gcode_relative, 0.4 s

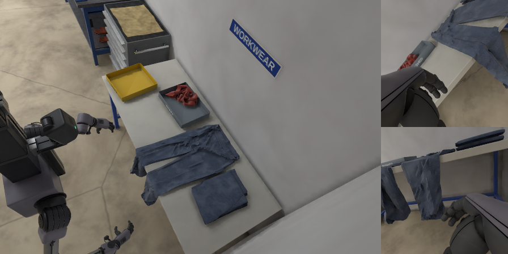R 286 -238 671, 14 74 -65, 99 -13 6, 73, tips 15 2 125, 24 90 125, 5 91 125, -15 91 122, -37 89 109. L 396 365 918, 5 12 -99, -98 20 -3, 78, tips 15 0 125, 25 -93 126, 5 -94 125, -15 -94 122, -37 -89 109. Base. Camera 274 -646 2415, 39 44 -81, 86 -48 16

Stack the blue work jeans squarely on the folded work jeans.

T1 G91 G1 X-10.8 Y2.1 Z0.8 A5.3 B2.1 C-2.2 S73.1
T2 G91 G1 X2.5 Y14.0 Z29.8 A1.1 B1.4 C1.1 S77.8
